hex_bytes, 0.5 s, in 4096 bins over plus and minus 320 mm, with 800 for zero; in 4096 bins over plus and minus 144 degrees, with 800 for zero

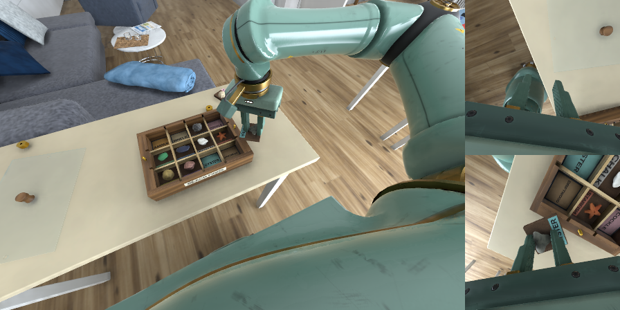R 55 320 269, 12 99 -2, -91 12 41, 27. L -466 252 -55, 1 100 0, 16 0 99, 36. Base. Camera 1229, 0 86 50, 100 0 0

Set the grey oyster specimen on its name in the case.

8ED8E37D28247734FDCB9800800800800800800AD4800800800
